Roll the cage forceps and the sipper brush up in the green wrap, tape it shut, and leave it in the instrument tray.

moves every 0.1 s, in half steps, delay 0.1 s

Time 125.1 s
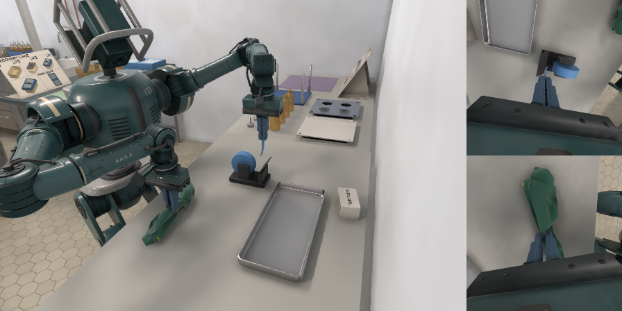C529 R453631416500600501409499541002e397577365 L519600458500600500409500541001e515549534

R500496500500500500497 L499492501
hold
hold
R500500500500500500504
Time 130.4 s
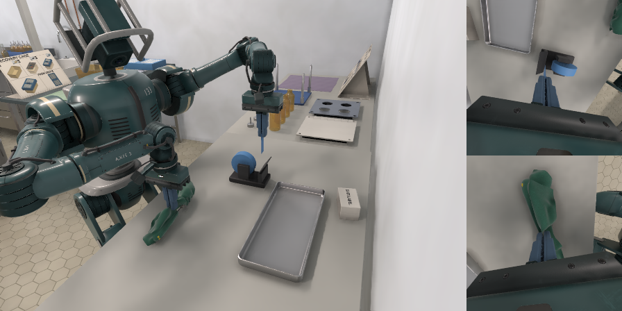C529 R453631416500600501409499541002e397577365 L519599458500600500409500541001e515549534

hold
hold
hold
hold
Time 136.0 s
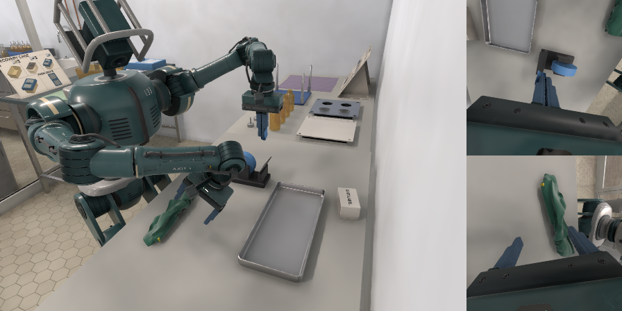C529 R468627409450583525424444533089e422572381 L519599458500600500409500541001e514549534

R519478512520506477500
R519478512520506477497
R519478512520504477500
R519476515521504476497
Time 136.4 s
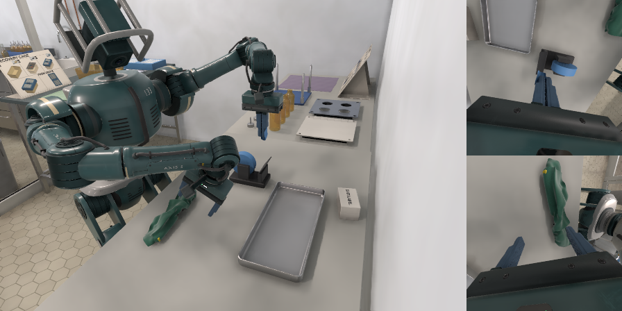C529 R472623411463586536417452529084e417572377 L519599458500600500409500541001e515549534

R518476514521504476500
R519476512520506477497
R519476509520506477500e477504483
R519474512520506477497e475502485
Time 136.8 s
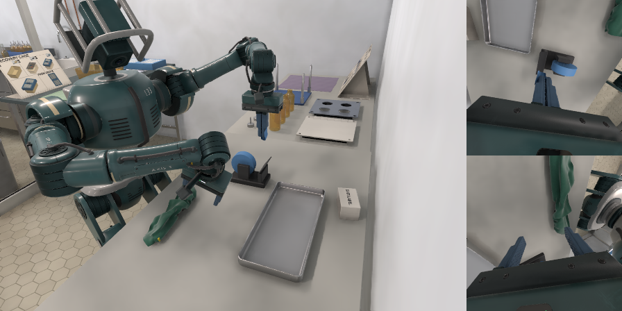C529 R476618414480584550411463526078e412574373 L519599458500600500409500541001e515549534

R518472511520504477500e477506486
R518472511520504477497e477512486
R518470511520504477500e477512486
R521474514521506478497e482514489
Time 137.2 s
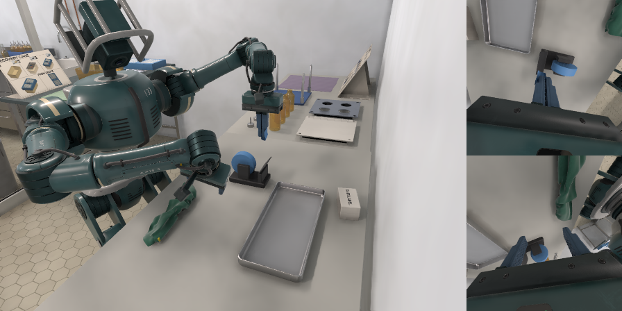C529 R480611416497578563406477524072e408575370 L519599458500600500409500541001e515549534

R530478521522506480500
R540478529525508483497 L500502500
R541480533526508484500
R541478533526508484497
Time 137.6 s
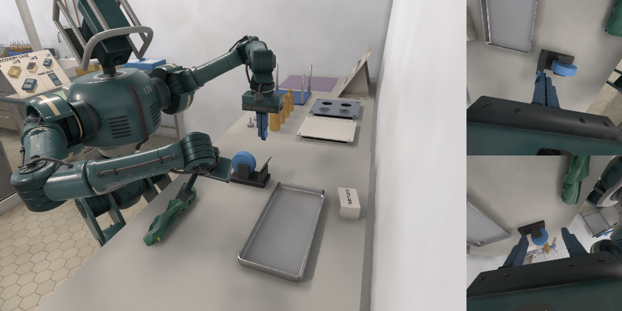C529 R486607421509567574405484526066e408580370 L519599458500600500409500541001e515548534

R541480530526508484500
R541478530526510484497
R541478530526510484500e510526508
R541476530526508484497e512526511
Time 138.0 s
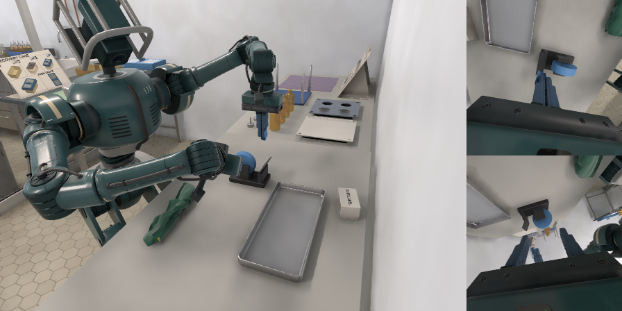C529 R494603427520551584405489529060e410586372 L519599458500600500409500541001e515548534

R542480529526508484500e515530513
R542478529526508484497e516534515
R541478527526508484500
R541478530526508484497
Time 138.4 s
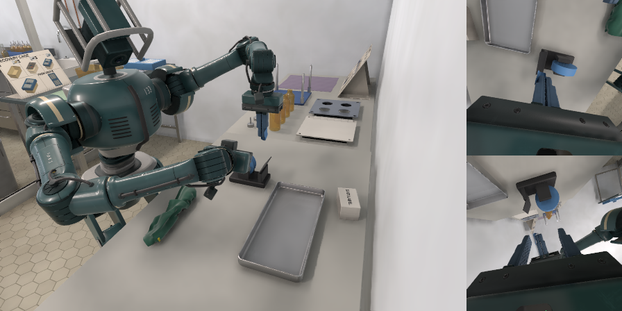C529 R503598433529532590406494533054e414593375 L519599458500600500409500541001e515549534

R542476529526510484500e521552529
R540476529526510484497e522558536
R540478526526508484500
R536478524523508484497
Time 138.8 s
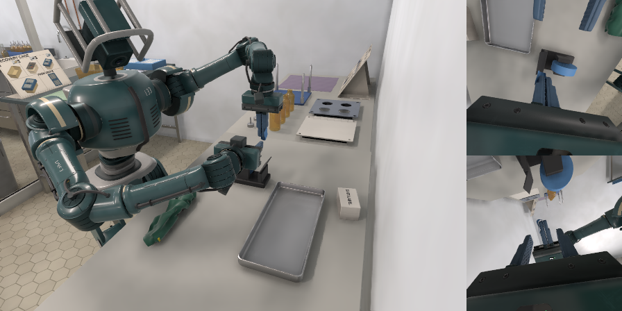C529 R512593439537511592407498538048e418603382 L519599458500600500409500541001e515549534

R523486517516506491500
R510494508507502496497
hold
R500500500500500500497
